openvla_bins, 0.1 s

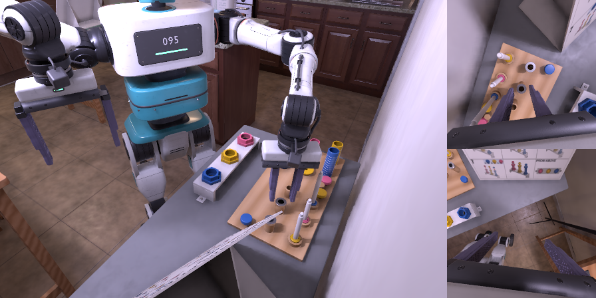R -308 -2 611, 0 78 62, -89 29 -36, 128. L 155 123 731, 0 78 62, -100 -2 3, 42. Base. Camera 626, 0 -78 -62

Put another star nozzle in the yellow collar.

128 128 128 128 128 128 255 128 128 128 128 128 128 83 128 128 128
